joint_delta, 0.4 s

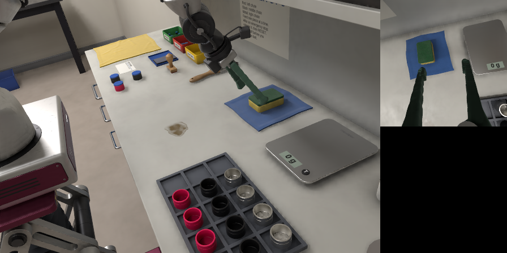R joints 2 44 3 112 17 -8 -18, 648 10 118, 50 0 -87, 1 -100 0, 96. Torso joints 330. Camera 264 -644 541, 23 79 -56, 91 -38 -16

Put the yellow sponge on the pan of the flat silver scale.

R382562448416554473534500
